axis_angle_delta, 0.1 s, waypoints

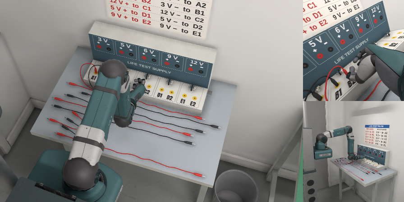R 650 89 81, 70 65 -31, 69 -72 5, 7, tips 18 31 105, 18 63 106, 7 43 73. Base. Camera -316 -374 1517, 52 20 -83, 36 -93 0

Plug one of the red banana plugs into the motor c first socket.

position: -3.5 -7.7 0.0; rotation: -0.94 0.34 -0.03 24.2; gripper: 1.0; thumb: 0.0 -0.2 0.1; index: 0.0 0.1 0.1; middle: 0.0 0.0 0.1
base: 0.0 0.0 0.0
